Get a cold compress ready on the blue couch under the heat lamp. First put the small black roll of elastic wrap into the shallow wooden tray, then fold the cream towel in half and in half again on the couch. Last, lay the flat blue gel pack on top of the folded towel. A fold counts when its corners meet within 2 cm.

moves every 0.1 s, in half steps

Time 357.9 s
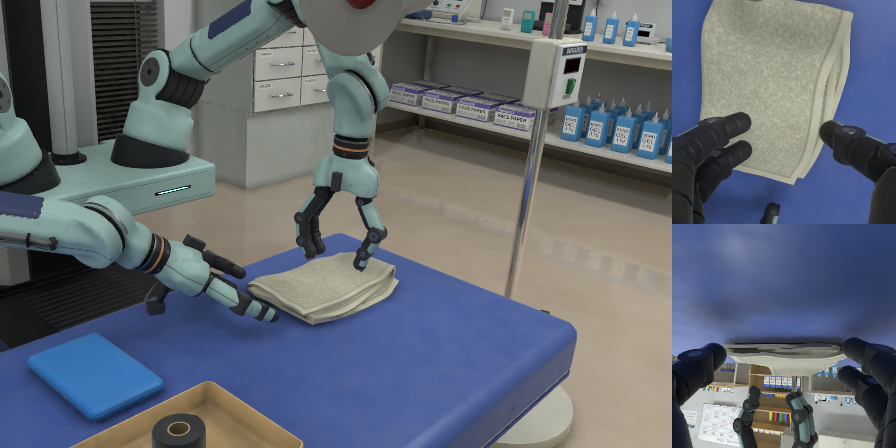C521 R470634508571554545447500585112t500432677i515566678m485567678e334579466 L508620528495600497589503454068t500547677i515457678m485455678e483518608

R469500533500500500500 L526478562490498498500i500497500m500499500
R470498530 L525478556492500500500t500499500
R481500520 L517486537t500499500
hold
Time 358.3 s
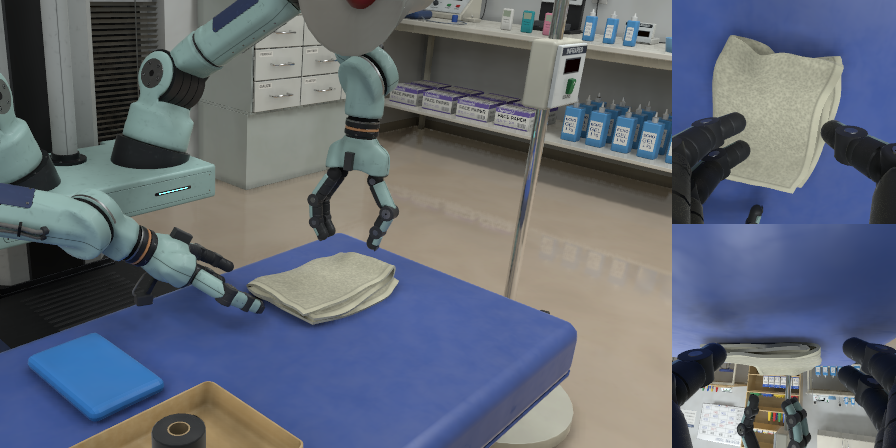C521 R465634514571554544447500585112t500432677i515566678m485567678e330575466 L513616539496600492589500455071t500547676i515454678m485454678e484513621

L498500500500500500500
hold
L500500500
hold
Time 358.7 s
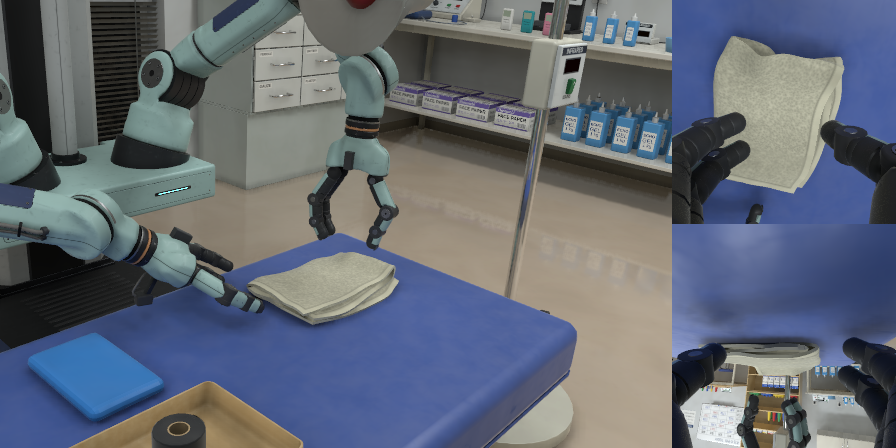C521 R465634514571554545447500585112t500432677i515566678m485567678e330575466 L513616539496600491589500455070t500547676i515454678m485454678e484513621

R510494494503500503500 L505506495499500498500
R529482485510500511500 L514514485497500495500
R543474476515498516500 L522520479495500495500
R548470475516498518500 L523522475496500493500
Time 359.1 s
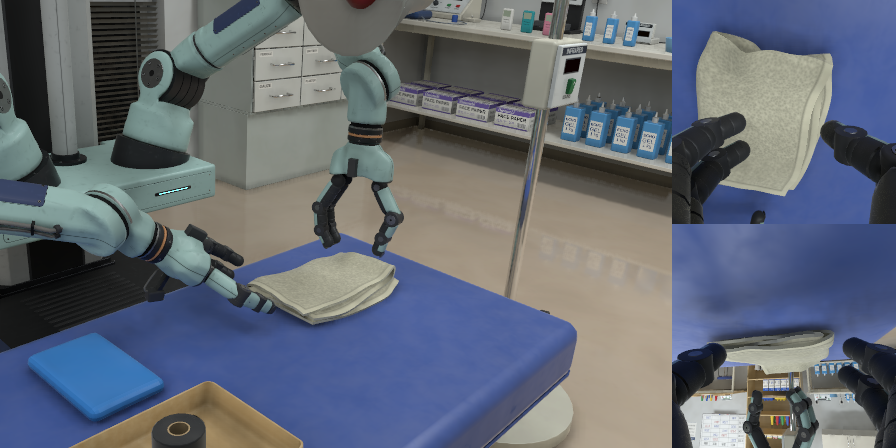C521 R469631511568556548447491584112t500432677i515566678m485567678e336576466 L515619536498599490589497455070t500547676i515454678m485454678e485515619

R550474482514500518500 L523522475496500493500
R554478491512500517500 L523522475494500492500
R558488500511500515500 L524524477494500492500
R558492508511498513500 L525522475494500492500
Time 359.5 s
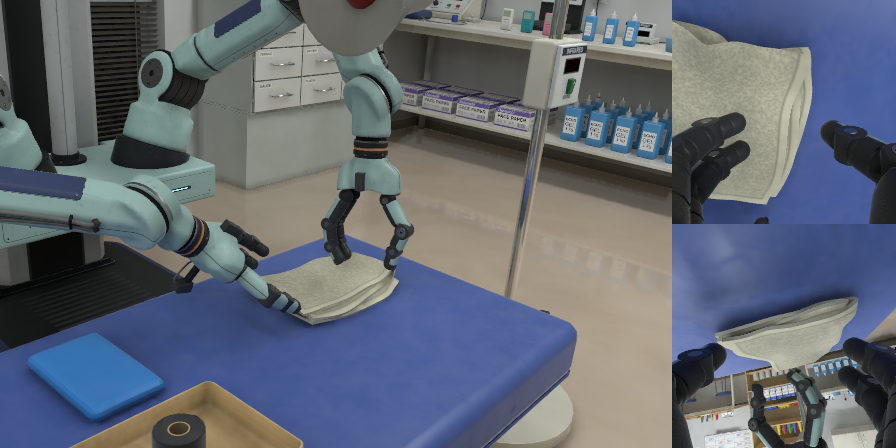C521 R482627509559558555448475582112t500432677i515566678m485567678e350575467 L521624530504599486589490455070t500547676i515454678m485454678e487519616

R553498511510500511500 L520522476496500493500
R545506511506500508500 L519522480496500493500
R529512507503500505500 L514520485
R514518503501500502500 L508520494
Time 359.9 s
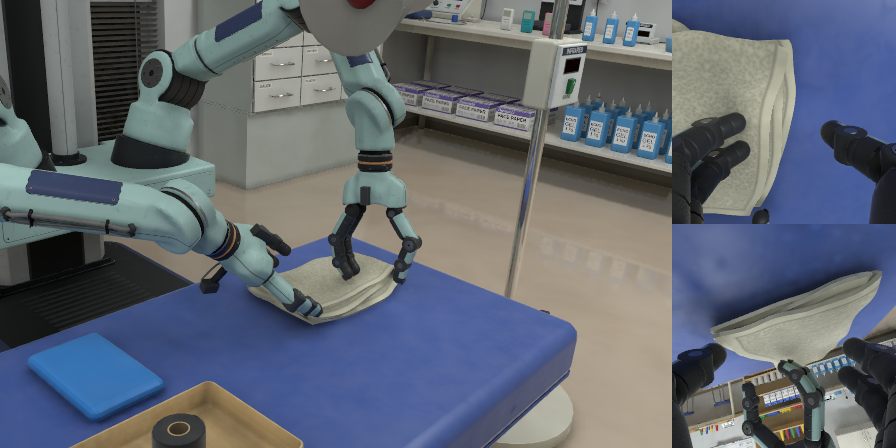C521 R490629511556559558449469580112t500432677i515566678m485567678e362576470 L525629527507598483588486455070t500547676i515454678m485454678e488522612

R502520500 L504518499499500498500
R500520498 L502518500
R500516500 L500514502
hold
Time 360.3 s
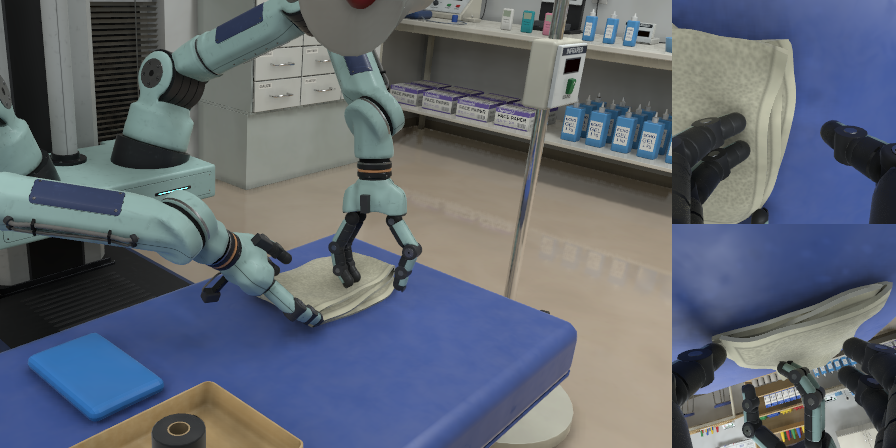C521 R490632511556559558449468580112t500432676i515566678m485567678e363578470 L525632527508598483588485455070t500547676i515454678m485454678e488524612

hold
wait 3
R500502500 L502502500
L504502501
Rt500499500 L507500504
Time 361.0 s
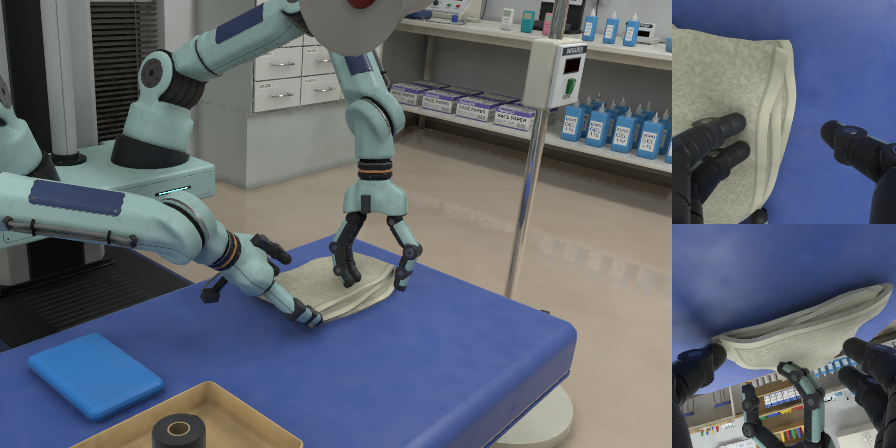C521 R490632511556559558449469580112t500432676i515566678m485567678e363578470 L525632527508598483588485455070t500547676i515454678m485454678e489524612

L509500506
L508500508
L509502506
L509502506i500501500
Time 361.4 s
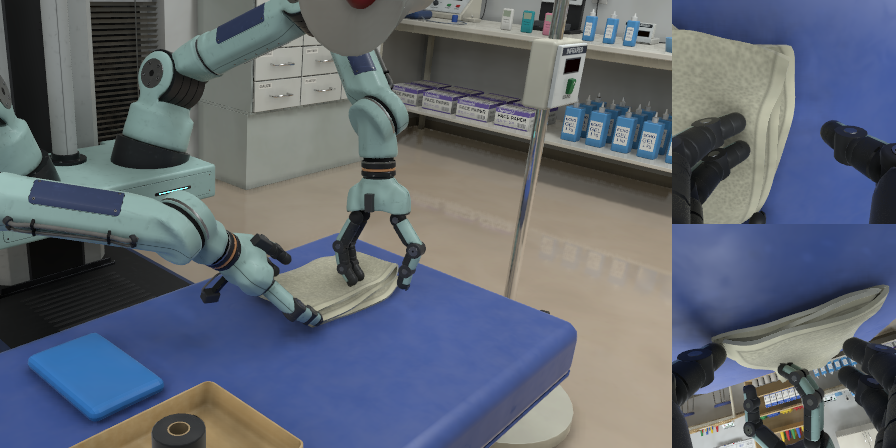C521 R490632511556559558449469580112t500432677i515566678m485567678e363578470 L527632528508598483588485456070t500547676i515454678m485454678e489524613

hold
L501500502
hold
hold
R497486497 L500488500i500500501
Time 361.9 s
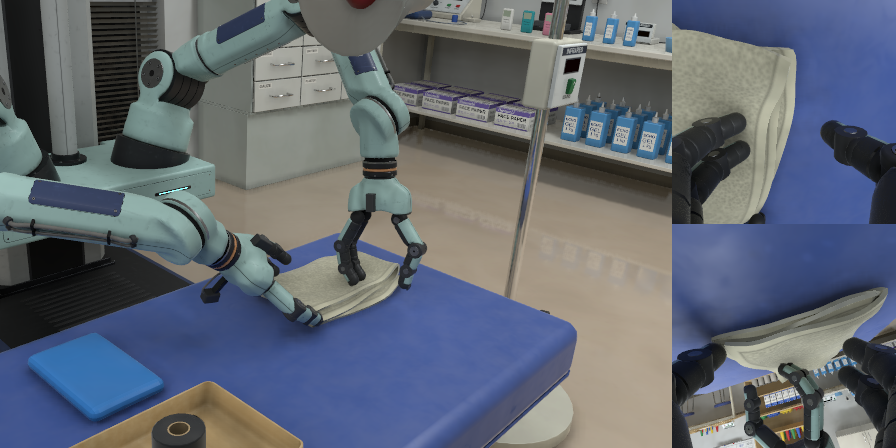C521 R490632511556559558449469580112t500432677i515566678m485567678e363578470 L527632529508598483588485456070t500547676i515454678m485454678e489524613

R489474495 L500474502
R470474495500500498500 L494466507
R452484494497500495500e444496486 L488468515
R441500497490502489500 L482468522i500500499
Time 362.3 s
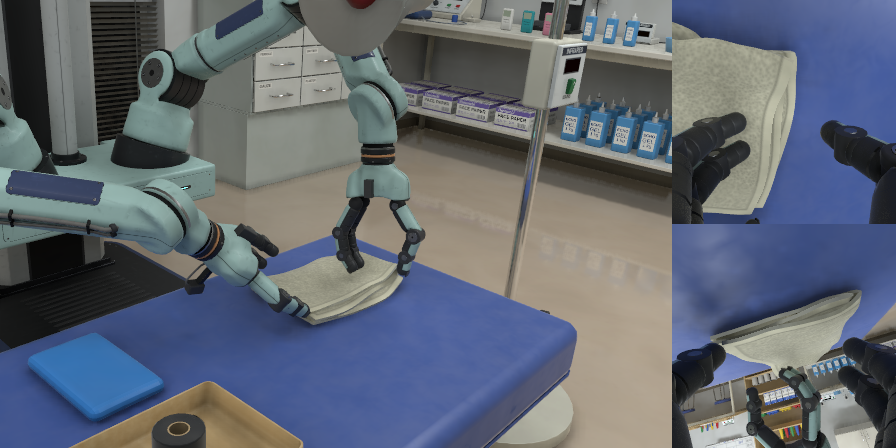C521 R483628510558559557449471581112t500432677i515566678m485567678e356576468 L526625531508598483588485455070t500547676i515454679m485454678e488520616

R440512508485502484500 L479470528
R441522514483500479500 L478472531
R442524516483500477500 L478472531
R442524516481500477500 L478470530
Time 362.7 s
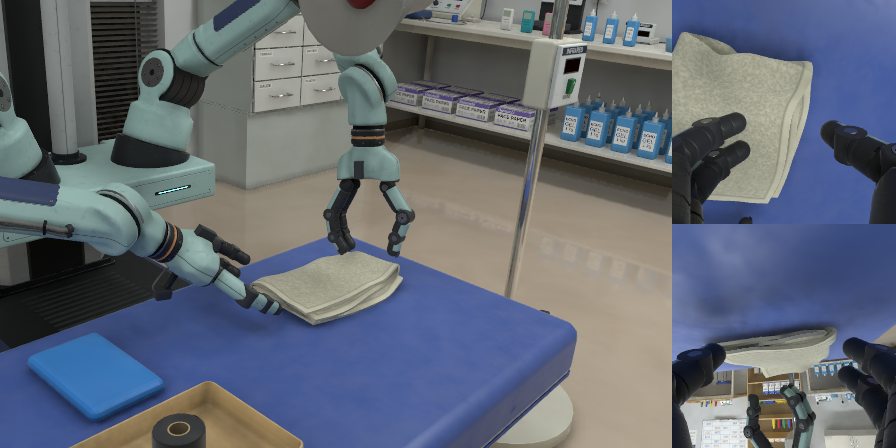C521 R471632512567556549447490584112t500432677i515566678m485567678e340576466 L521619537509598483588484455070t500547676i515454678m485454678e485512622

R445524515483500479500 L479474528
R465514510489500487500 L485484519
hold
hold
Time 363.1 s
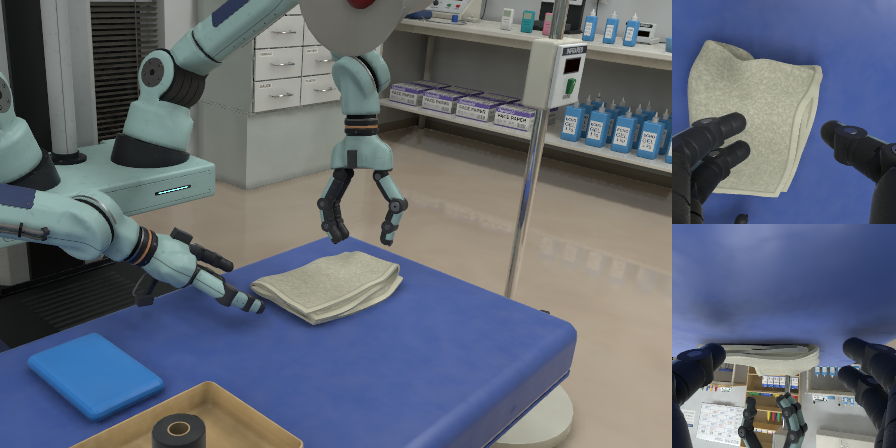C521 R465635514571554545447500585112t500432677i515566678m485567678e331575466 L519616540508598483588485455070t500547676i515454678m485454678e483508626

hold
hold
R519494480513500516500 L510514484507500498500
R539486460525498531500 L518528469514498493500
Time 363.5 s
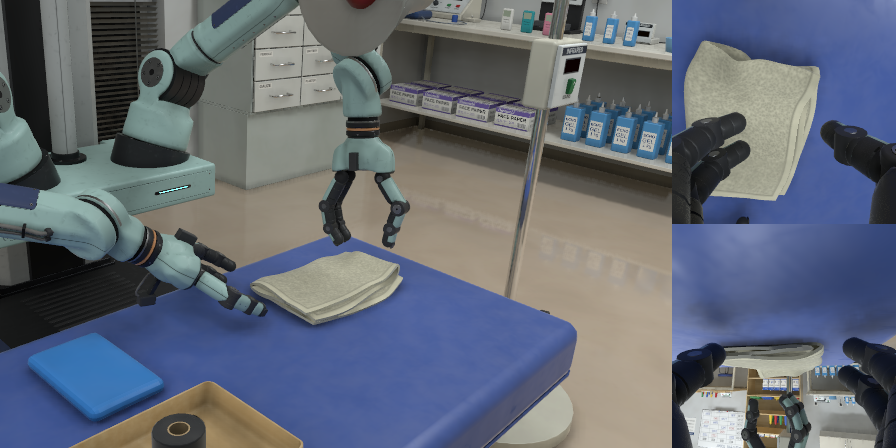C521 R467634511568556548447491585112t500432677i515566678m485567678e332576466 L520618538509599486588485455070t500547676i515454678m485454678e483509624

R553482454529498534500 L520540460517498492500
R555482460526498529500 L522536462515496491500
R559486472516498518500 L521536464515496491500
R563492481508500508500 L519536468514498493500
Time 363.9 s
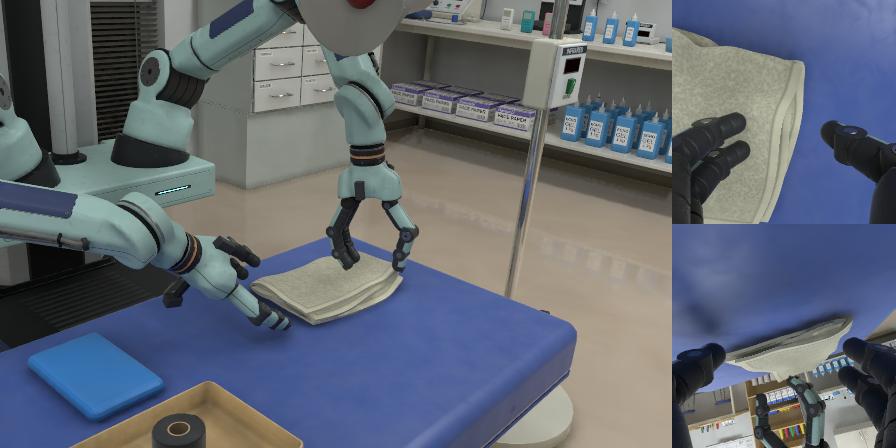C521 R478631504556558559449469580112t500432677i515566678m485567678e350577467 L525626531515599497588486456070t500547676i515454678m485454678e483518609

R555498493501500502500 L511530480510500494500
R547506504 L506524491
R530510512 L500520498
R515512516 L498518500
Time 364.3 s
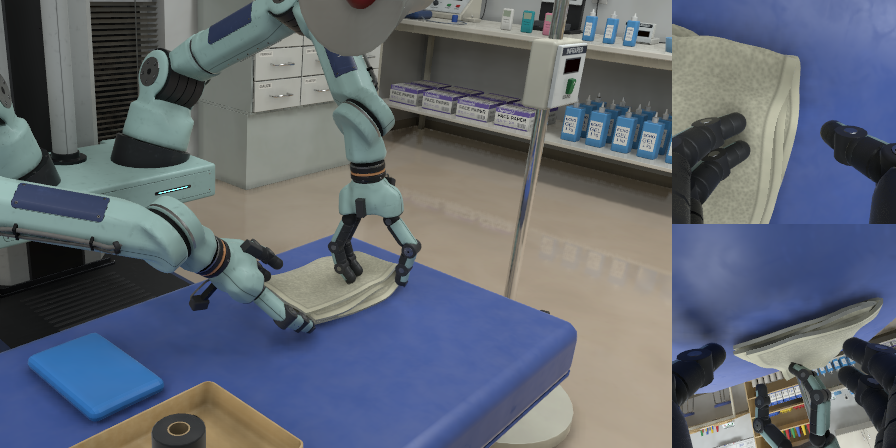C521 R487632505556559559449468580112t500432677i515566678m485567678e360578469 L526631529516599500588485455070t500547676i515454678m485454678e483523603

R503510511 L500510500
R501504504 L500504500
Rt500501500
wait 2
R500500506
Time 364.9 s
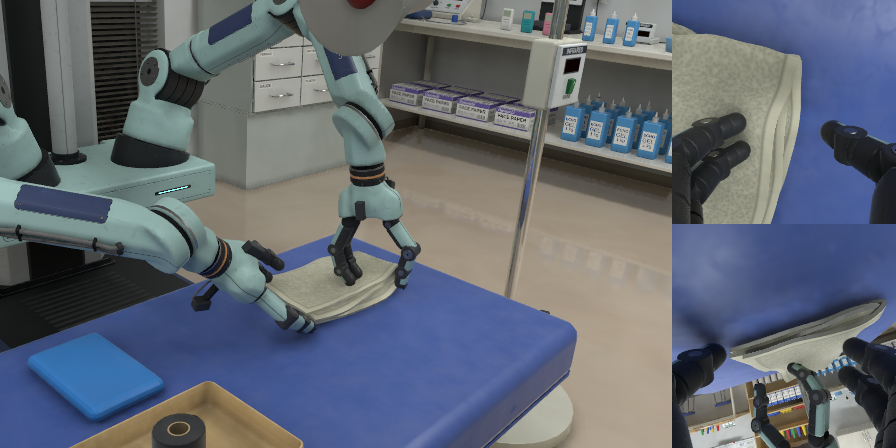C521 R487633506556559558449469580112t500432676i515566678m485567678e360579469 L526632529516599500588485455070t500547676i515454678m485455678e483523602

R503502513
R504502516 Li500500501
R504502516 L500502500
R504500516
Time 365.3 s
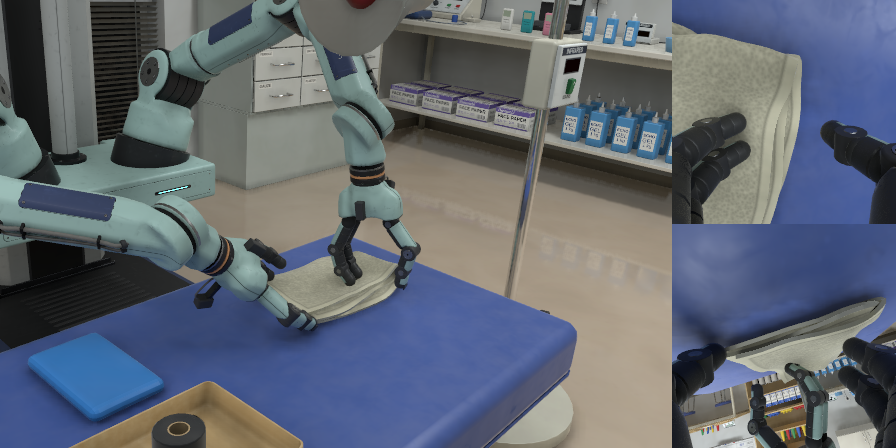C521 R488633508556559558449469580112t500432676i515566678m485567678e361578469 L526632529516599500588485455070t500547676i515455678m485455678e483523602

R504500516
hold
Rt500499501 Lm500499500
hold
hold
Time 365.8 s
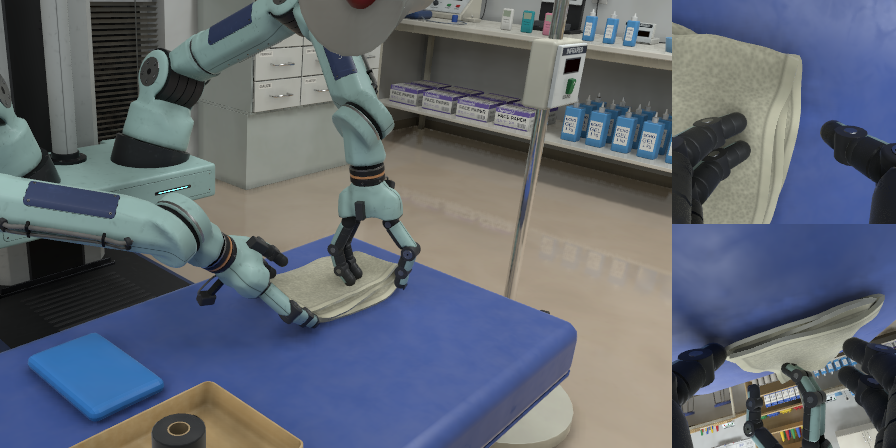C521 R488633510556559558449469580112t500432677i515566678m485567678e361578469 L526632529516599500588485455070t500547676i515455679m485455678e483523602

L498484493i500499499
L494470484
R500502502t500499499 L483470463503498497500
L471484445507498496500
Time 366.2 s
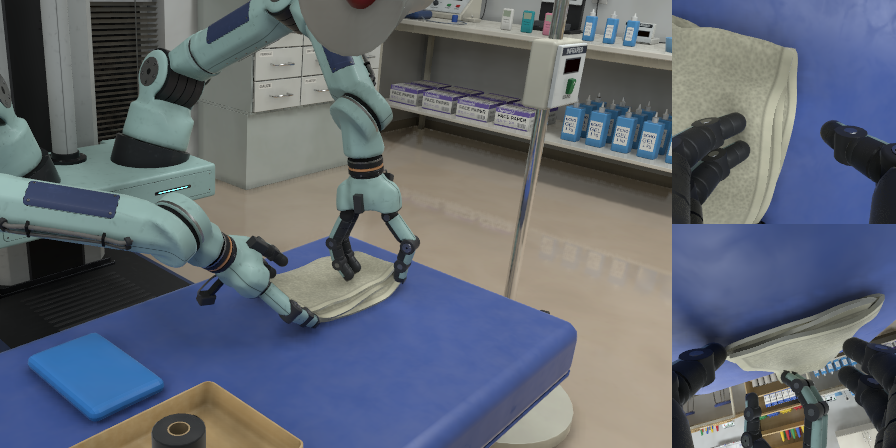C521 R488633510556559558449469580112t500432677i515566678m485567678e361578469 L524628526517599501588485455070t500547676i515454678m485454678e481523600

L463492433510498494500
L463496433510498494500
L463498433510498494500
L464502437509500496500
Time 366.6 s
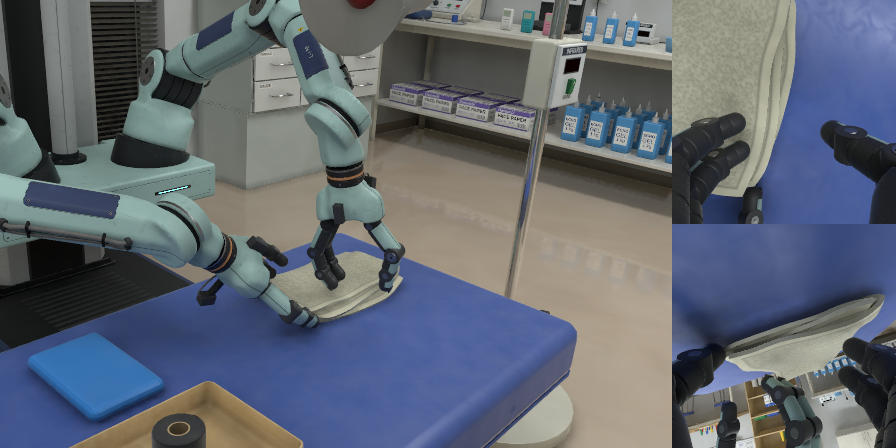C521 R488633511556559558449469580112t500432676i515566678m485567678e361578469 L516626512520598508588485455071t500547676i515454678m485454678e473529585

L476512457507500498500
L487524476i500501500
L496528491
L499526496
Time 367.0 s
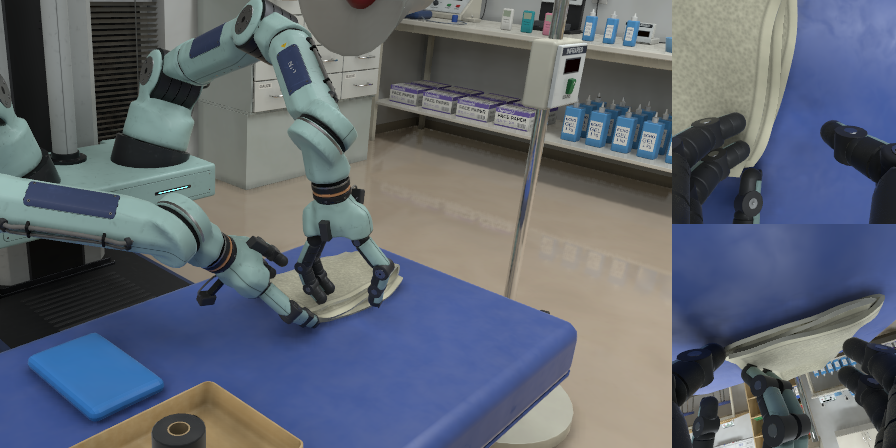C521 R488633511556559558449469580112t500432676i515566678m485567678e361578469 L513630506521597511588486455070t500547676i515454678m485454678e469535578

L500514500
L500506500
Lm500501500
hold
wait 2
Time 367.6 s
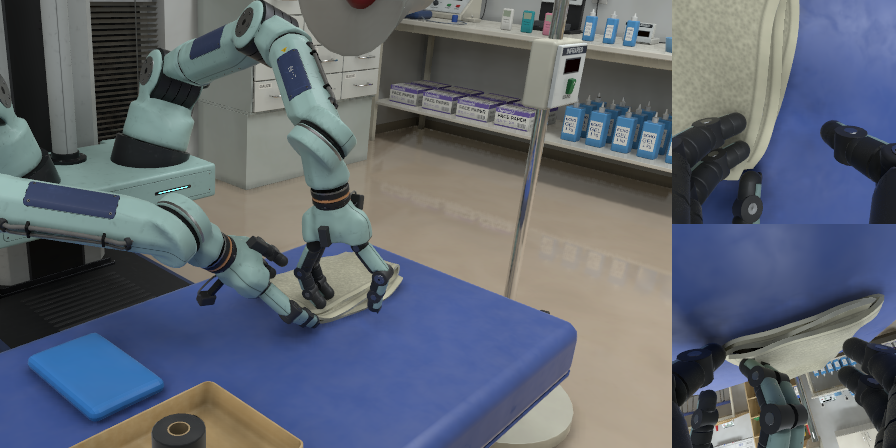C521 R488633511556559558449469580112t500432676i515566678m485567678e361578469 L513632506521597510588486455070t500547676i515455678m485454678e469536578

R498500491t500501500
R496500483
R493500478 Lm500501501
R495500480
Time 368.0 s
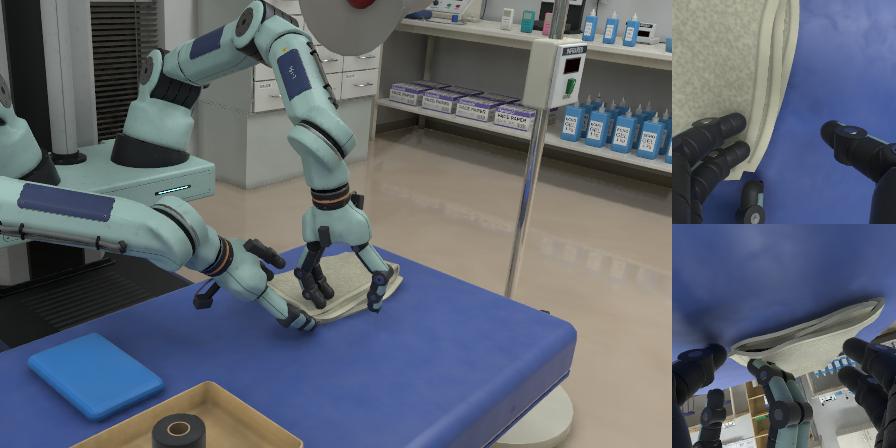C521 R487633507556559558449469580111t500433676i515566678m485567678e361578469 L513632506521597510588486455070t500547676i515455678m485454678e469536578

R497500487
Rt500499501
hold
R500500500
Rt500499500
L500500500
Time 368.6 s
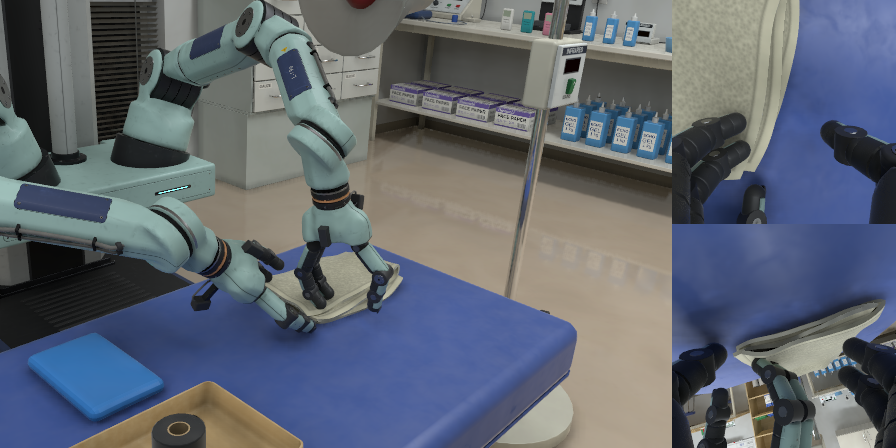C521 R487633506556559558449469580111t500433677i515566678m485567678e360578469 L512632506521597510588486455070t500547676i515455678m485455678e469536578

Rt500498499 L500496500
L502492500
L502488500
L500482500
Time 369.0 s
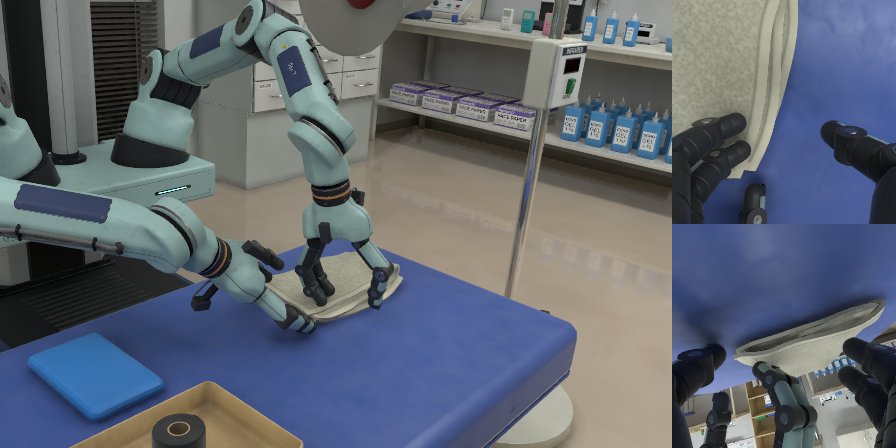C521 R487633506556559558449469580112t500432677i515566678m485567678e360578469 L513630506521597510588486455070t500547676i515455678m485455679e469535578

L500474500m500500499
L500478500
L500488500
Lm500499500
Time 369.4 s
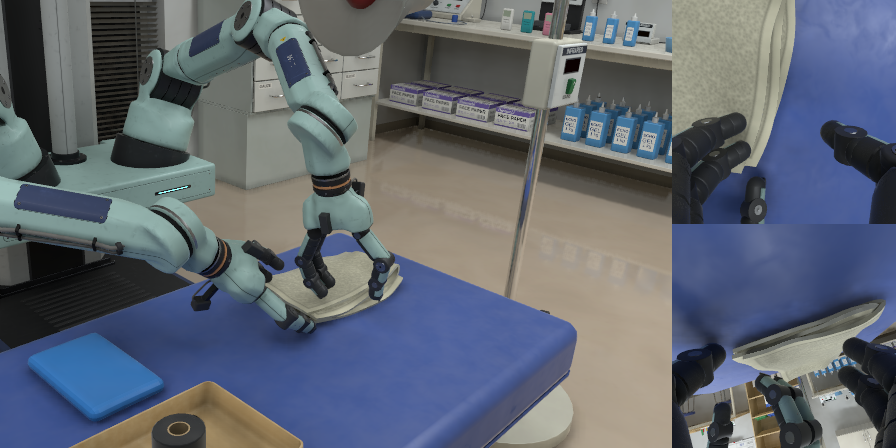C521 R487633506556559558449469580112t500432676i515566678m485567678e360578469 L513626506521597510588485455070t500547676i515455678m485455678e468533579

hold
hold
R494500499 L501496521491502504500
R489498495 L501492544483502508500e544448579
R485496494 L503486561479502509500
